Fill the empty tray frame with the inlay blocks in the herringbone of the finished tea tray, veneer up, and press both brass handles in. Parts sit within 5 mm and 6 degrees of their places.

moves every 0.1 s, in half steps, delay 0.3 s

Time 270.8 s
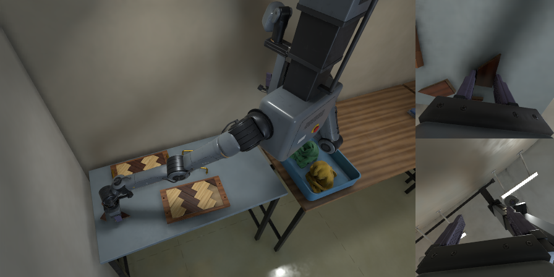C549 R592684534479402503431512429094e669751470 L396824398500600500534500406042e476733412

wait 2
L500498500
L500494500
L502490500
L502484500
L504476499
L508468501
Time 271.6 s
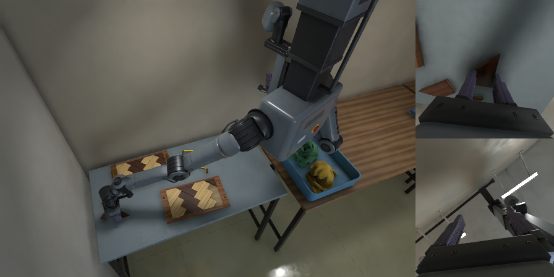C549 R592684534479402503431512429094e669751470 L396823399500600500534500406038e477733413

L527472510500504500500
L546480517500508500500
L560492519500510498500
L562500520500512498500
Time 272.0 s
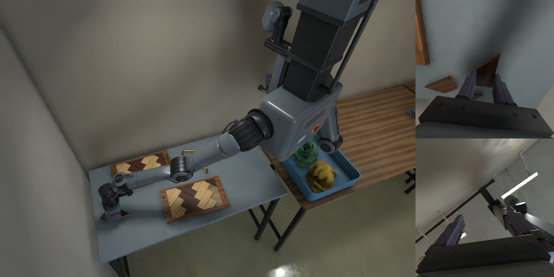C549 R591684534479402503431512429094e669751470 L397818399499600500534500406038e480737414

L561502522500514500500
L563504524500514500500
L563502524500512498500
L561498522500512498500
